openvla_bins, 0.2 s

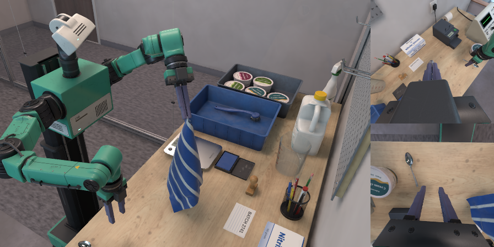R -211 281 931, -2 80 60, 56 -49 67, 34. L 4 -25 895, 19 98 -6, -95 17 -27, 2. Camera 1807, 3 -80 -60

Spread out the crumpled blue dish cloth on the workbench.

128 128 128 128 128 128 108 128 128 128 128 128 128 10
